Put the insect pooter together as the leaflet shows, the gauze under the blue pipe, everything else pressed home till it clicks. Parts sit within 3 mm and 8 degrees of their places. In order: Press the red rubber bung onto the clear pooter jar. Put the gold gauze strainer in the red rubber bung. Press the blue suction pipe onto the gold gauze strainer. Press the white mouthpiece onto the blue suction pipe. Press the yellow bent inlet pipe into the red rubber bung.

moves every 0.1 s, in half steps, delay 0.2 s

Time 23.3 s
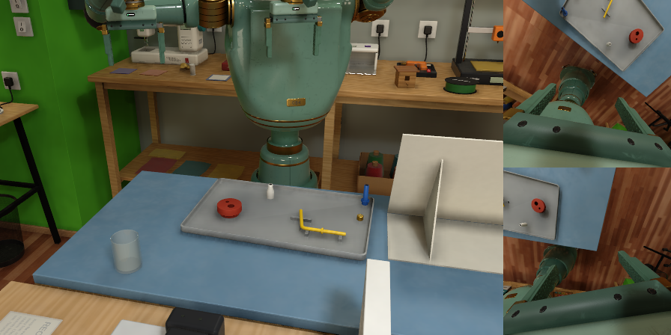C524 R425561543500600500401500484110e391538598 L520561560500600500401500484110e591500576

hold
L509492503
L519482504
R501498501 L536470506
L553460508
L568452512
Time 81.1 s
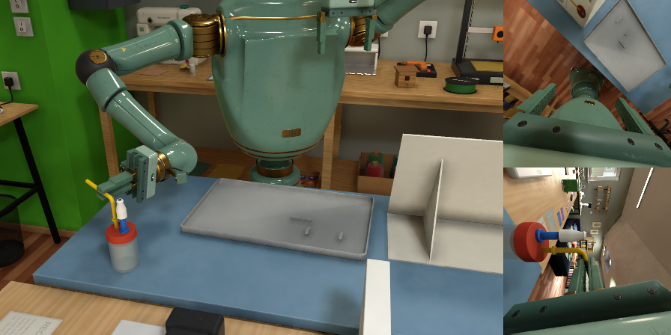C524 R420607462442500419518403487006e403562535 L550556543500600500404500472110e617509571

R501512501
R500512503
R499512501
R500514500
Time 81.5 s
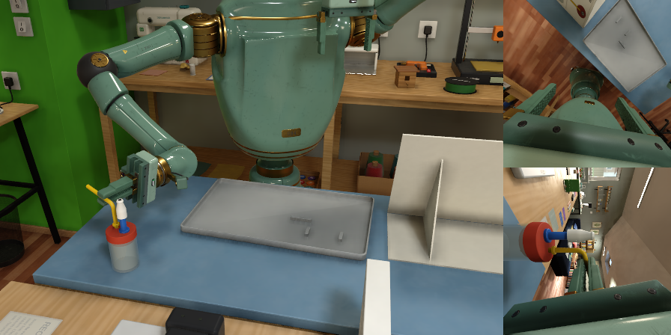C524 R420609462442500419518403487006e404563534 L550556543500600500404500472110e617509571

R500516500
hold
hold
hold
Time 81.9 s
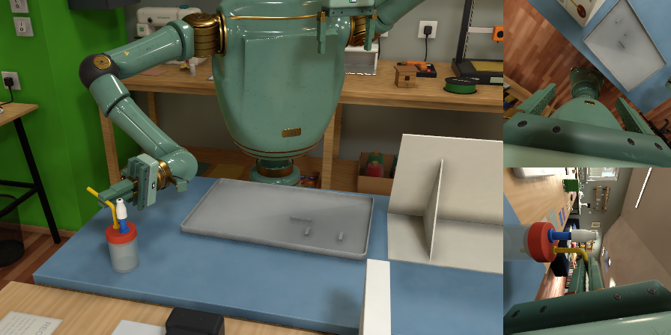C524 R420610462442498419519403488006e405564534 L550556544500600500404500472110e617509571

hold
hold
R500508500
R500502500506500497519
R499502499504500498500
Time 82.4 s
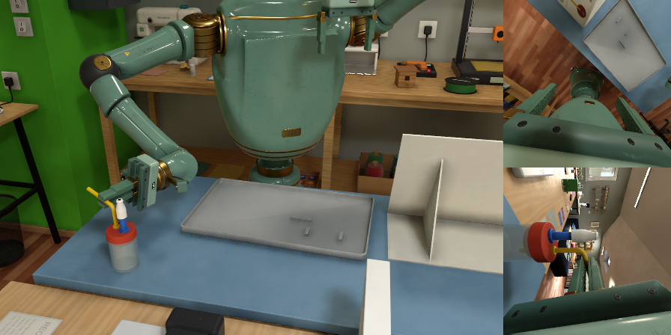C524 R420610462442498419519403489006e405565534 L550556544500600500404500472110e617509571

hold
hold
R504498504
R512498517
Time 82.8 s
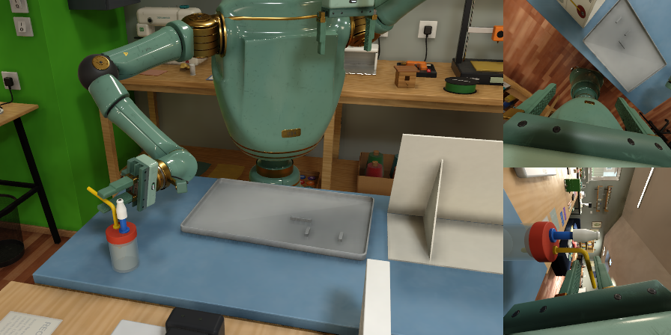C524 R420611462442500419519403487025e404564534 L550556543500600500404500472110e617509571

R522494532
R536480550
R543464559
R539452552
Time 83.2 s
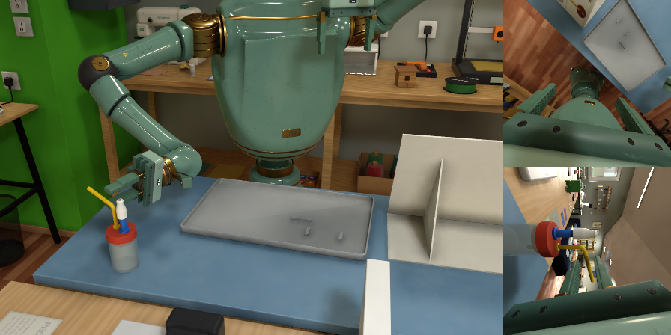C524 R423610467442500419518403487025e404565535 L550556543500600500404500472110e617509571

R527446536
R515454522
R508464512
R503476506
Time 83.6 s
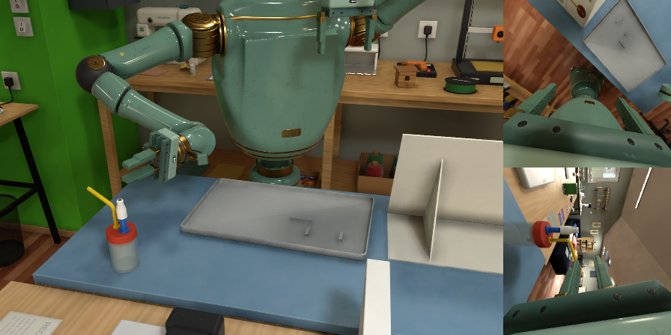C524 R430600476442501419518403486025e401566538 L550556543500600500404500472110e617509571

R500482503
hold
hold
hold
